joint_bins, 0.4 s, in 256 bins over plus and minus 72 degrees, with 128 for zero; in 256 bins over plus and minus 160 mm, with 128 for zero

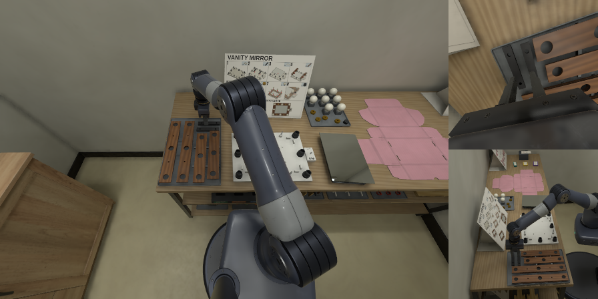R joints -36 67 44 0 69 -65, 566 371 860, 0 0 -100, -98 -19 0, 30. Torso joints 504. Base. Camera 9 169 1515, 52 10 -85, 20 -98 0

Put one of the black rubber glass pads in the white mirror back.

127 126 141 129 117 128 69 128 128 128 128
